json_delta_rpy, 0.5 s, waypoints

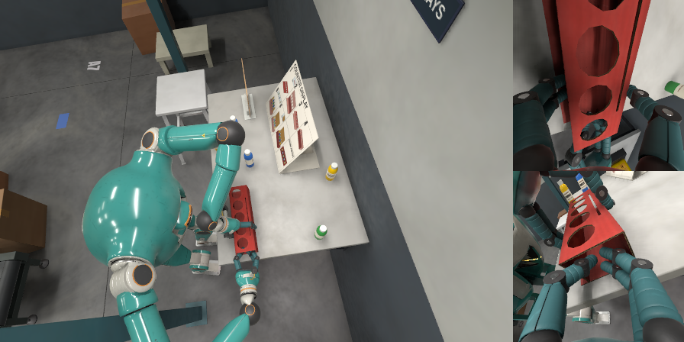R 383 -116 847, -13 92 -36, 92 -2 -38, 3, tips 0 -10 146, 12 9 147, -12 10 147. L 376 -35 864, 43 7 -90, 89 16 43, 82, tips 0 47 146, 12 -52 147, -12 -52 146. Base. Camera 516 -282 1928, -8 43 -90, 100 1 -8

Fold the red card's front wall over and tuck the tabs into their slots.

{"right": {"position": {"x": 6.7, "y": -5.8, "z": 0.3}, "rotation": {"roll": -1.3, "pitch": 0.5, "yaw": -0.8}, "grip": 0.20, "thumb": {"thumb_x": 0.0, "thumb_y": -2.1, "thumb_z": -0.2}, "index": {"index_x": 0.0, "index_y": -0.1, "index_z": 0.0}, "middle": {"middle_x": 0.0, "middle_y": 41.9, "middle_z": 5.1}}, "left": {"position": {"x": 4.0, "y": 0.9, "z": -0.1}, "rotation": {"roll": 0.3, "pitch": -0.5, "yaw": 0.0}, "grip": 0.67, "thumb": {"thumb_x": 0.0, "thumb_y": 1.9, "thumb_z": -0.1}, "index": {"index_x": 0.0, "index_y": -2.3, "index_z": -0.3}, "middle": {"middle_x": 0.0, "middle_y": -2.2, "middle_z": -0.2}}}
